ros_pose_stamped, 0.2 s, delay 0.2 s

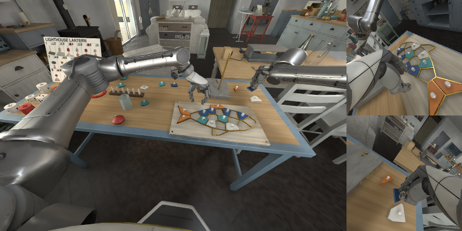R 814 -399 63, 10 0 -100, 99 -9 10, 2, tips 17 40 134, 26 57 135, 7 60 135, -11 47 60. L 628 -59 64, -2 -5 -100, 12 99 -5, 36, tips 14 -24 134, 25 -76 135, 7 -77 136, -11 -43 71. Base. Head 7 45. Camera 137 8 441, 69 9 -72, 13 -99 0
right_pose: {position: {x: 0.8138, y: -0.3991, z: 0.0632}, orientation: {x: 0.739, y: 0.672, z: 0.037, w: 0.031}}
right_gripper: {position: 0.0018}
right_thumb: {thumb_x: 0.0169, thumb_y: 0.0404, thumb_z: 0.1337}
right_index: {index_x: 0.0256, index_y: 0.0569, index_z: 0.1353}
right_middle: {middle_x: 0.0066, middle_y: 0.0599, middle_z: 0.1348}
right_ring: {ring_x: -0.0107, ring_y: 0.0467, ring_z: 0.0604}
left_pose: {position: {x: 0.6284, y: -0.0590, z: 0.0635}, orientation: {x: -0.059, y: -0.998, z: 0.026, w: 0.008}}
left_gripper: {position: 0.0357}
left_thumb: {thumb_x: 0.0142, thumb_y: -0.0243, thumb_z: 0.1341}
left_index: {index_x: 0.0254, index_y: -0.0759, index_z: 0.1354}
left_middle: {middle_x: 0.0068, middle_y: -0.0766, middle_z: 0.1355}
left_ring: {ring_x: -0.0107, ring_y: -0.0434, ring_z: 0.0709}
base: {forward: 0.0000, left: 0.0000, turn_left: 0.000}
head: {pan: 0.126, tilt: 0.792}

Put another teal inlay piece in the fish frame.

right_pose: {position: {x: 0.7156, y: -0.3333, z: 0.0716}, orientation: {x: 0.596, y: 0.800, z: 0.061, w: 0.029}}
right_gripper: {position: 0.0000}
right_thumb: {thumb_x: 0.0169, thumb_y: 0.0522, thumb_z: 0.1297}
right_index: {index_x: 0.0240, index_y: 0.0509, index_z: 0.1331}
right_middle: {middle_x: 0.0064, middle_y: 0.0541, middle_z: 0.1320}
right_ring: {ring_x: -0.0107, ring_y: 0.0462, ring_z: 0.0605}
left_pose: {position: {x: 0.6364, y: 0.0415, z: 0.0638}, orientation: {x: 0.177, y: -0.984, z: 0.020, w: 0.002}}
left_gripper: {position: 0.0355}
left_thumb: {thumb_x: 0.0137, thumb_y: -0.0243, thumb_z: 0.1341}
left_index: {index_x: 0.0255, index_y: -0.0765, index_z: 0.1359}
left_middle: {middle_x: 0.0067, middle_y: -0.0768, middle_z: 0.1356}
left_ring: {ring_x: -0.0107, ring_y: -0.0437, ring_z: 0.0702}
